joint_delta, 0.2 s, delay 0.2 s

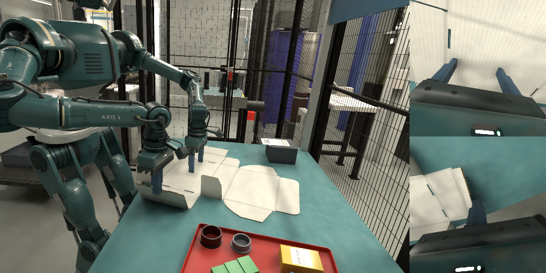R joints 66 48 -81 97 73 -83 50, 461 -234 74, 0 0 -100, 0 -100 0, 0. L joints 68 22 -93 84 70 -77 66, 460 70 15, 1 0 -100, 1 -100 0, 90. Torso joints 435. Base. Camera 760 -748 442, -30 89 -34, 94 33 5

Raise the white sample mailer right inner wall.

R455527478442486579430501 L491495493485494509497501 B500500500
